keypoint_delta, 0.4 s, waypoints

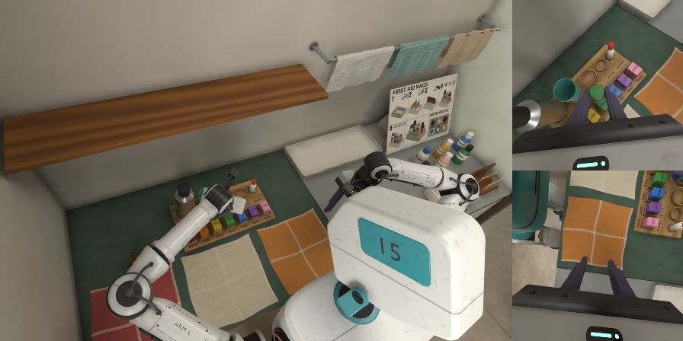R 362 881 515, -19 98 -9, -44 0 90, 50. L 12 923 565, 12 87 48, 97 0 -24, 34. Base. Camera 1792, 9 79 61, 99 -12 0

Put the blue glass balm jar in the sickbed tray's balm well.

R500500500500500500500500500 L537512570500498499517499500
